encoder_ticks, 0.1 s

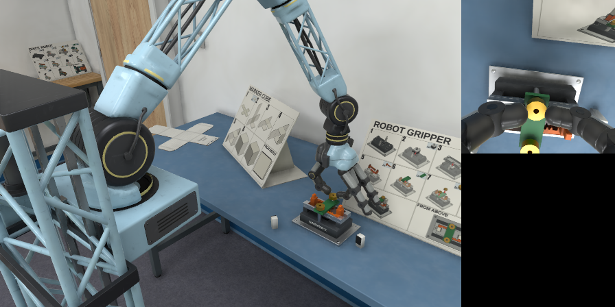R joints 9 42 -17 114 23 26 50, 607 -234 95, 0 -2 -100, -5 -100 2, 18, tips 0 -23 158, 30 115 165, 0 18 161, -30 116 164. Torso joints 580. Base. Camera -289 -628 717, 67 60 -44, 64 -77 -6
2149,2525,1854,3349,2313,2349,2617,18,0,-23,158,30,115,165,0,18,161,-30,116,164,580,0,0,2048

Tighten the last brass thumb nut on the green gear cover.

2088,2541,1779,3345,2403,2378,2827,3,0,-13,153,30,107,170,0,2,152,-30,108,170,580,0,0,2048
